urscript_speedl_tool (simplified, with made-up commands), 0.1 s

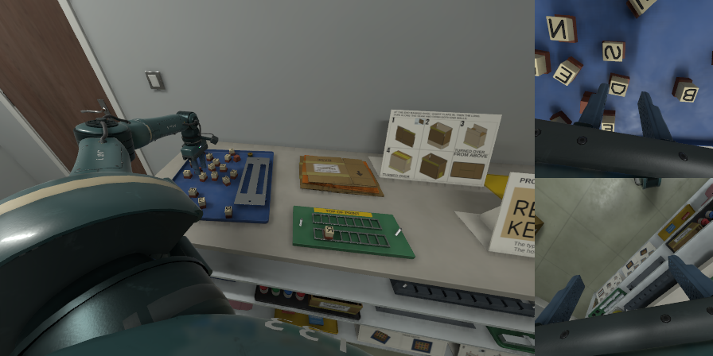R 429 222 -116, 0 100 0, -72 0 70, 110. L -284 439 628, 1 100 -1, -22 -1 -98, 40. Base. Head 44 38. Camera 1371, 0 61 79, 100 0 0

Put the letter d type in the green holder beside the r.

right: speedl(in_tool([0.000, 0.000, 0.000, 0.00, 0.00, 0.00]), a=5)
right: rq_move(0)
left: speedl(in_tool([-0.003, -0.001, 0.008, 0.00, 0.00, 0.00]), a=5)
left: rq_move(163)
set_base([0.000, 0.000, 0.00])
set_head([0.00, 0.00])
